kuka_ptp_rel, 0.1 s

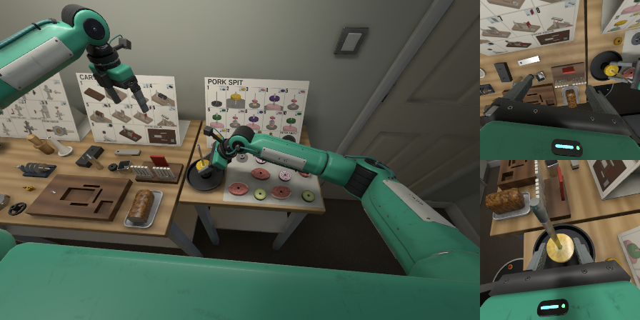R joints 60 13 -79 94 -106 52 -19, 523 178 75, -1 70 -71, 100 1 0, 54. L joints 91 60 -77 94 91 -104 15, 600 403 282, 0 0 -100, -33 -94 0, 110. Torso joints 697. Base. Head 5 52. Camera 131 8 622, 62 5 -79, 8 -100 0

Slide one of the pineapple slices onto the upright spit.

R: PTP_REL {A1 -0.55, A2 -0.06, A3 -0.26, A4 -0.61, A5 -0.13, A6 -0.54, A7 -0.67}
R: GRIP(48.8)
